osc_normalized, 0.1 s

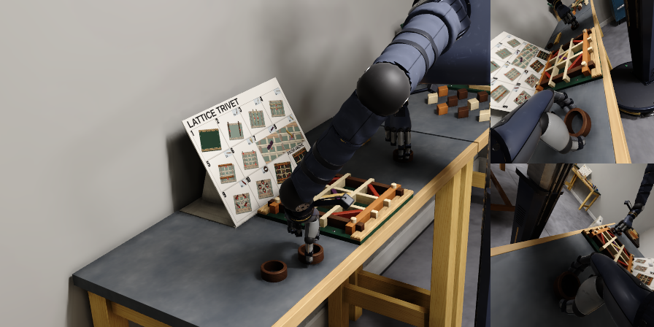R 176 -235 30, -1 2 -100, -14 99 2, 54, tips 15 12 125, 24 81 125, 6 81 125, -10 41 59, -21 40 53. L 324 379 29, 0 -2 -100, -13 99 -2, 55, tips 15 -11 125, 24 -81 125, 6 -81 126, -9 -41 59, -21 -41 54. Base. Camera -2 1783 866, 29 -87 -39, -95 -29 -6

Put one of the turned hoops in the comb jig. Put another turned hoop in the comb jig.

[-0.001, 0.002, 0.045, 0.000, 0.000, 0.000, 0.19, 0.000, 0.000, 0.000, -0.004, -0.006, 0.001, 0.000, 0.000, 0.000, 0.000, 0.000, 0.000, 0.000, 0.000, 0.000, -0.002, -0.002, 0.033, 0.000, 0.000, 0.000, 0.18, 0.000, 0.000, 0.000, 0.000, 0.000, 0.000, 0.000, 0.000, 0.000, 0.000, 0.000, 0.000, 0.000, 0.000, 0.000, 0.000, 0.000, 0.000]
